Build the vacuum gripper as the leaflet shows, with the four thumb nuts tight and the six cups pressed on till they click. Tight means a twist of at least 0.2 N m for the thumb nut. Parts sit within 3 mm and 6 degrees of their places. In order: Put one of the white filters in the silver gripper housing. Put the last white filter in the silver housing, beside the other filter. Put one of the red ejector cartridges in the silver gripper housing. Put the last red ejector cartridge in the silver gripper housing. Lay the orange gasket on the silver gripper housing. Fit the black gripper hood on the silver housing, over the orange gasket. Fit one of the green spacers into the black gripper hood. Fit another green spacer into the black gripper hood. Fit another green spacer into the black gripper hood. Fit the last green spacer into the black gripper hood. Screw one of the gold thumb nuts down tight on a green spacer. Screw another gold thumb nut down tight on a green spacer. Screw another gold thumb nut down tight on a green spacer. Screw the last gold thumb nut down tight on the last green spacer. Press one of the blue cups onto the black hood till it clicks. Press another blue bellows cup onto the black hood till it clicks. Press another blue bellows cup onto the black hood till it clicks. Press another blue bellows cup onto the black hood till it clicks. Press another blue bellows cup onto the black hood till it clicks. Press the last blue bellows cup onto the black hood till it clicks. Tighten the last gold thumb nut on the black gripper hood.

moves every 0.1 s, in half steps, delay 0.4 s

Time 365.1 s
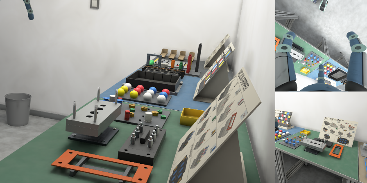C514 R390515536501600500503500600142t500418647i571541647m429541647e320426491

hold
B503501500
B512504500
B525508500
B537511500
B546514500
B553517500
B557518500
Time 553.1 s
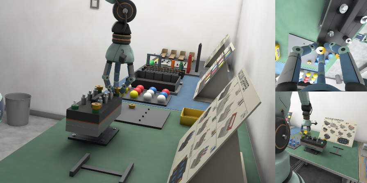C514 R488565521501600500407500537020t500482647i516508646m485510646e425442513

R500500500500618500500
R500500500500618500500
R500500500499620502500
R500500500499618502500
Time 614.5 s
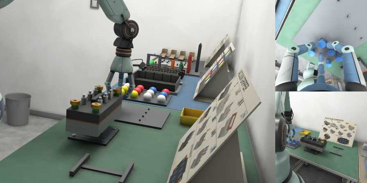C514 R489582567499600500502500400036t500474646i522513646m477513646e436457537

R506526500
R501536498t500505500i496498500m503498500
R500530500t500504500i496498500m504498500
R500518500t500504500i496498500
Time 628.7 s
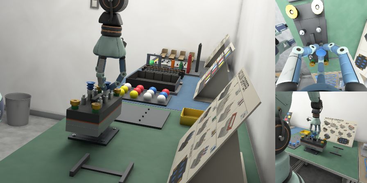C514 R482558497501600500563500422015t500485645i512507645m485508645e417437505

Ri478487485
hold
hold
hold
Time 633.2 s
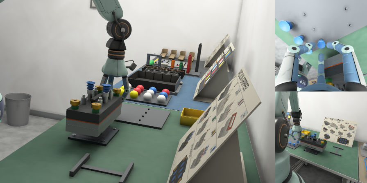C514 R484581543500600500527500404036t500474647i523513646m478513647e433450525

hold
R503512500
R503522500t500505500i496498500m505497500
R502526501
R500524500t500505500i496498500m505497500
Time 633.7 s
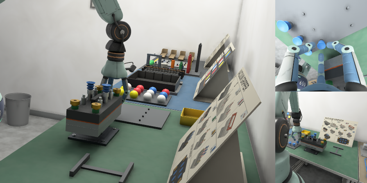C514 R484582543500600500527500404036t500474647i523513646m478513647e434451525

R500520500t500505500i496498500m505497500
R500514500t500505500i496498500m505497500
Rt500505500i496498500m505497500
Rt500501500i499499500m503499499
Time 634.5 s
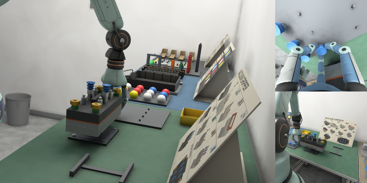C514 R484589543500600500527500404021t500482647i517510647m484509648e438455526

R500498500t500517491i478488486
R500488500i479488487m521489486
R500474500
R500454500
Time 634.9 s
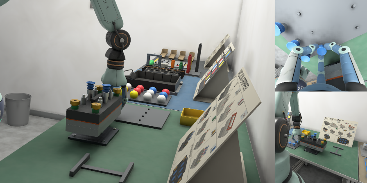C514 R484589543500600500527500404016t500484645i515508645m487507646e438455526

R500436497
R496418486500498500500
R491406471500496500500
R484408449500494500500
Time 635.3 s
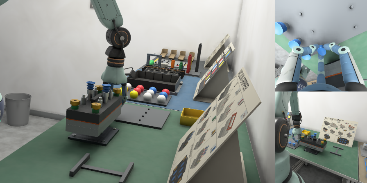C514 R484587543500600500527500404014t500485645i514508645m488507645e436453526

R478418431499494502500
R475430417499492502500
R471444408499490502500
R469456401499490502500
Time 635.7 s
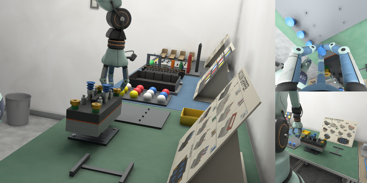C514 R483569540501600501528500404014t500486645i514508645m488507645e426443521

R468466397499490502500
R468478394499490502500
R469488399499490502500
R471500408499490502500
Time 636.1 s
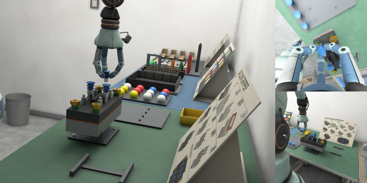C514 R477553522501600500534500406014t500486645i514508645m488507645e411434513

R477512424499492502500
R484524446
R489532467497498500500
R495530485
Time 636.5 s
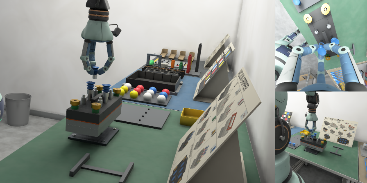C514 R470547500501600501541500409014t500486645i514508645m488507645e403431507

R501522496
R500516500
R500510500
hold
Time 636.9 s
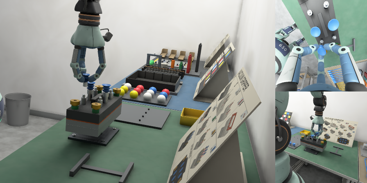C514 R466552487500600501545500411014t500486645i514508645m488507645e404431504

hold
hold
R499500502
R500502503
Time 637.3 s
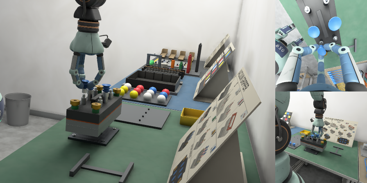C514 R466556487500600500545500411014t500486645i514508645m488507645e406432503

R500504503
R499506502
R500506500501500498500
R500506500
R498504499503498497500
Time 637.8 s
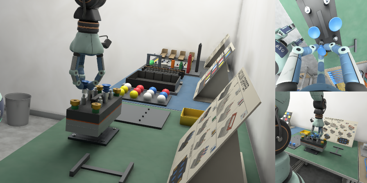C514 R466556487500600500545500411014t500486645i514508645m488507645e407432503

R498504499504500495500
R498508499i480487487m520490488
R500512500
R500514500
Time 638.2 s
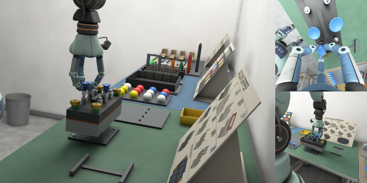C514 R466557487501600500545500411014t500486645i514508645m488507645e407433503

R500518500
R500520500
R499516502
R500500500
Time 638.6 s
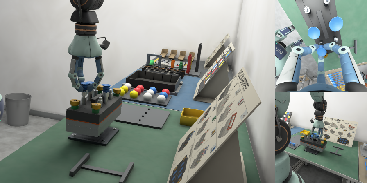C514 R466558487503600502545500411015t500485645i515508645m488507645e407432503

Ri478488486m522487485
hold
hold
hold
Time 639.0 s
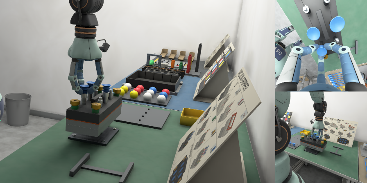C514 R466559487503600502545500411017t500485645i516509645m487508645e408433502

hold
R500500500
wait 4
Rt500509496i488493494m512493494
Rt500501500i499500500m501500500
Rt500498500i502501500m498501500
Rt500496500i503502500m497502500
hold
hold
Rt500499500i499500500m497501500
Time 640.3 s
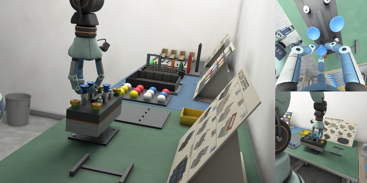C514 R466559487503600502545500411020t500483646i518509646m486508646e408433503

Rt500498500i499500500m497501500
Rt500495500i502502500m495503500
hold
Ri503502501
hold
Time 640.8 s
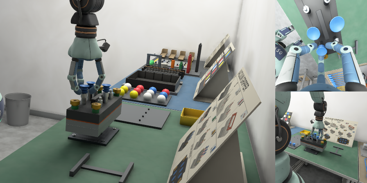C514 R466559487503600502545500411026t500479646i520511646m483510646e408433503

R500494500
R500482500
R500464506t500500501
R501446514
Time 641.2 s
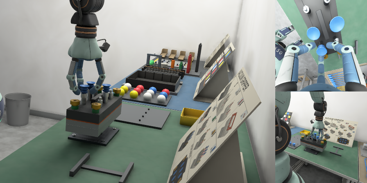C514 R466559487503600502545500411035t500474646i522513646m478513646e408433503

R503452542502498501500
R507478583500496503500
R509506611499496502500
R508526621499498502500
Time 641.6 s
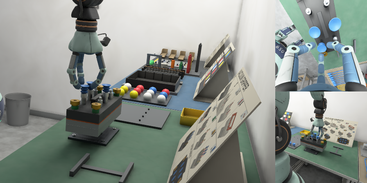C514 R466555487503600502545500411035t500474646i522513647m478513646e405432503

R508540619499498502500
R509548617502496501500
R509556611502496501500
R507566604
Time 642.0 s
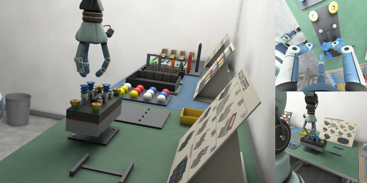C514 R467550507502600501547500412035t500474647i522513647m478513646e401430508

R506570590502498501500
R505568571
R503562548
R503556527501500498500
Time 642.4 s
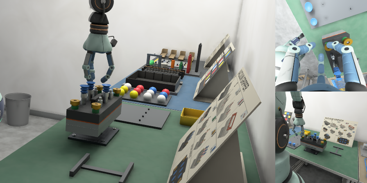C514 R469560529501600500549500413035t500474647i522513647m478513646e411434515

R501546511
R500532503
R500520500
R500512500
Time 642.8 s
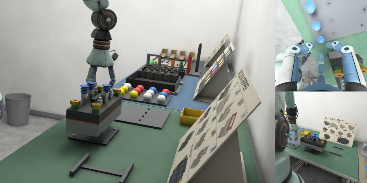C514 R470575546500600500550500413035t500474647i522513647m478513646e423442524

hold
hold
hold
R500512500
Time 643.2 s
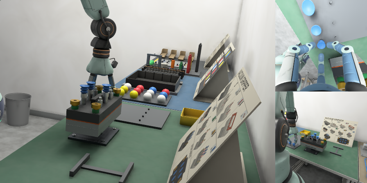C514 R470582547500600500550500413035t500474647i522513647m478513646e428446527

R500524500t500506500i495497500m504498501
R500528500
R500526500t500506500i495497500m504497500
R500520500t500506500i495497500m505497500
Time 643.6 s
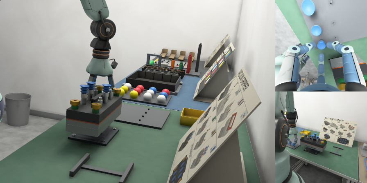C514 R470582547500600500550500413035t500474647i522513647m478513646e428446527

R500514500t500506500i495497500m505497500
Rt500504500i499499500m505497500
Rt500507496i490495495m509494495
Rt500513492i482490489m517490489
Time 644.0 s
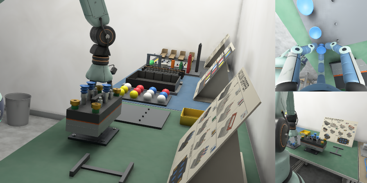C514 R470588547500600500550500413024t500481647i518510647m482511647e432450528

Rt500513492i481490488m518490488
Rt500512494i483491490m517490490
hold
R501498498m516491491
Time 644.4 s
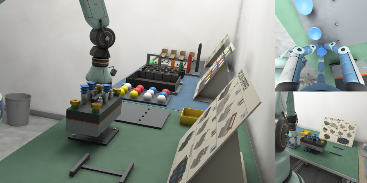C514 R470589547500600500550500413019t500484647i516509647m484509647e433451528

R501488498
R500472500
R500452497
R501434493500498500500
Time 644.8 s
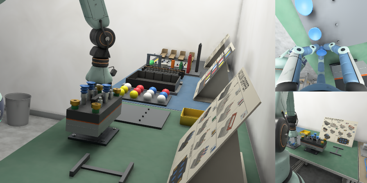C514 R470590547500600500550500413015t500486645i514508645m485508646e433451528

R503414479
R505402461499498502500t500512494i484491491m517491490
R508406443499496502500t500513493i482490489m519490488
R512412426500494500500t500515492i480489487m521488486
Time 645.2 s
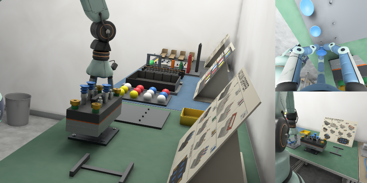C514 R471584546501600500550500413015t500486645i514508645m486508646e429447527

R513426410500492500500t500516491i479488486m522488485
R513440400499492502500
R516454394499492502500i479489487m522488486
R517466390499492502500
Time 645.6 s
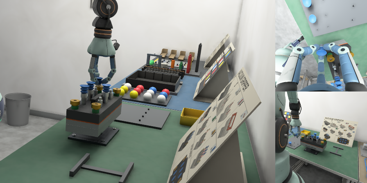C514 R472561536501600500552500415014t500486645i513508645m486508646e416437519

R518480385499492502500
R518492388499492502500
R513506400497492500500
R512518417498494499500
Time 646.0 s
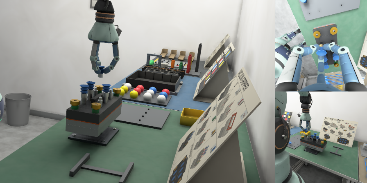C514 R475549514501600501557500418014t500487645i513507645m486508645e407432511

R508530443498496499500
R506534466
R502530486
R501524496
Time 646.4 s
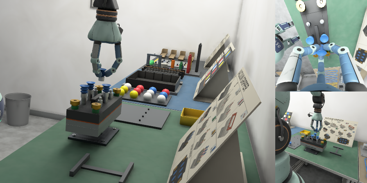C514 R477547493500600501562501421014t500487645i513507645m486508645e409433505

R500516500
R500508500
R500504500
hold
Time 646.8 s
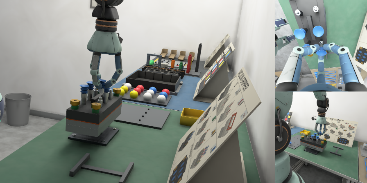C514 R479554484500600501563500422014t500487645i513507645m486508645e414436502

hold
hold
hold
R499502502
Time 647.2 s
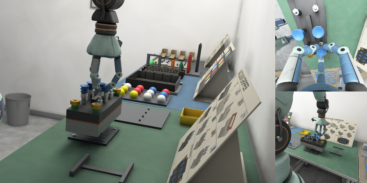C514 R479556484500600500563500422014t500487645i513507645m486508645e415436501

R499504502
R499506502
R500508500
R500506500
R500504500
R500506500
R500508500
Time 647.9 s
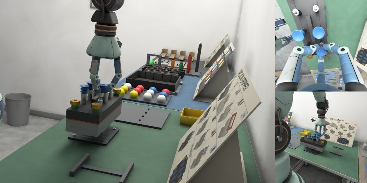C514 R478557485500600500563500422014t500487645i513507645m486508645e415437501

R500512500
R500516500
R499520502
R503496500t500515492i479490487
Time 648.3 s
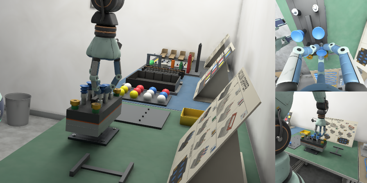C514 R479558485501600500563500422014t500487645i513508645m486508645e416437501

Rt500513494i481491490m520489488
Rt500514493i480490488m521489486
Ri480491489
R500492500
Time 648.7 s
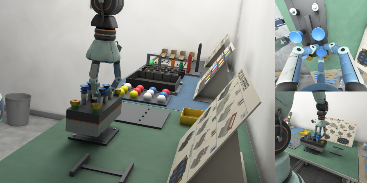C514 R478559485500600500563500422016t500486645i514508646m485509646e417438501

hold
R500500500t500516492i479490487m523488485
hold
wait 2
R500500500
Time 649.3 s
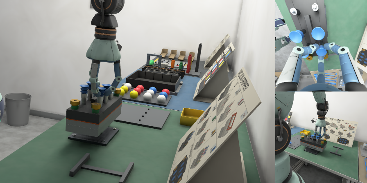C514 R479559484500600500563500422017t500485646i515508646m484509646e417437501

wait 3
Rt500513493i482492489m520490488
Rt500506498i492496497m509496496
Rt500499500i501500500m499500500
Rt500497500i502501500m498501500
Rt500495500i504502500m496502500
hold
Rt500497500m498501500
Rt500498500i501501500m500501500
Rt500496500i503502500m498501500
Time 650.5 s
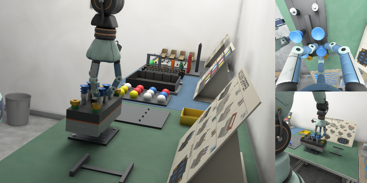C514 R479559484501600500563500422022t500482646i517509647m482510647e417437501

Rt500496500i503502500
Rm498501500
Rt500498500
hold
R500486500
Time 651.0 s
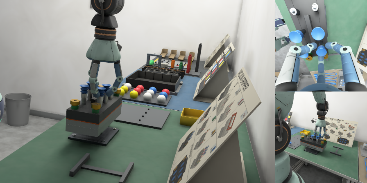C514 R479559484500600500563500422030t500477646i520511647m480512647e417437501

R499466502
R499450507
R498442517
R496456553500504500500
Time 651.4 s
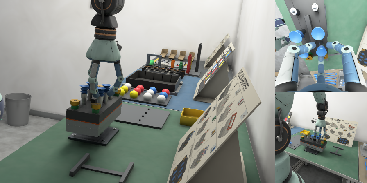C514 R479559484500600500563500422035t500474646i522513647m478513647e417437501

R495484594499508502500
R493506617500508503500
R492522621502508501500
R491532620501510498500
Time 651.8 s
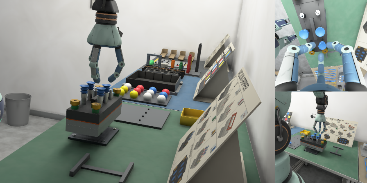C514 R478548488501600500563499422035t500474646i522513647m478513647e411434503

R491538620501510498500
R490544614502510501500
R492548613502508501500
R493554608503508500500
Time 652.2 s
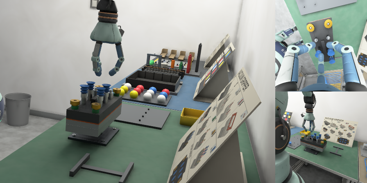C514 R477549510500600499558500419035t500474646i522513647m478513647e409433509

R491560604503508500500
R493562590503508500500
R496560571501506498500
R496556547501504498500
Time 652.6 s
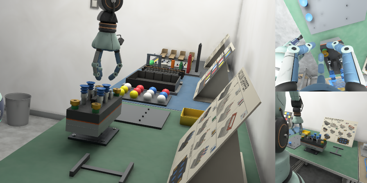C514 R475560538500600499552499414035t500474646i522513647m478513647e415436518

R498550527
R501538511
R500528503
R500518500
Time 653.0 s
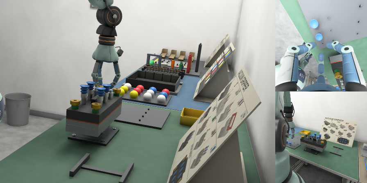C514 R473573556500600499547499412035t500474646i522513647m478513647e423443528

R500510500
hold
hold
R500514497
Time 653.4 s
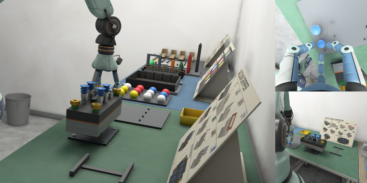C514 R473580559500600500547500412035t500474646i522513647m478513647e428448532

R500526497t500505500i495497500m504498500
R500530500
R500530500t500505500m504498500
R500524500t500505500i495497500m504497500
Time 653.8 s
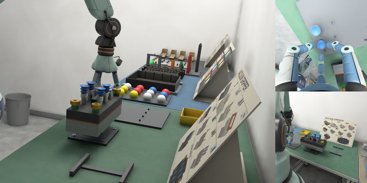C514 R473581559500600500547500412035t500474646i522513647m478513647e429449532

R500516500t500505500i495497500m504497500
R500508500t500505500i495497500m505497500
Rt500503498i494497497m505497497
Rt500510495i485492491m514492492
